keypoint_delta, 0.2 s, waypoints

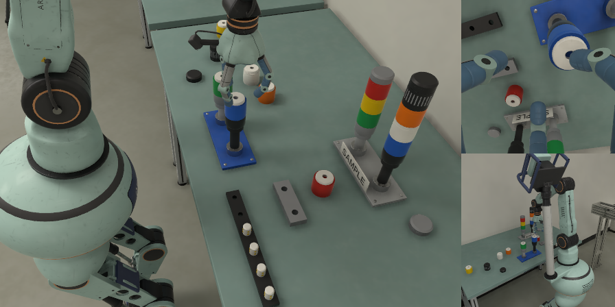R 23 567 721, -2 100 -2, 51 3 86, 64, tips 0 -40 146, 35 20 146, -35 20 146. Base. Camera 804, 1 73 69, 100 -1 0

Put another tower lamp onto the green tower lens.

R503512455500501498505499506i500500500m500500500 B500500500
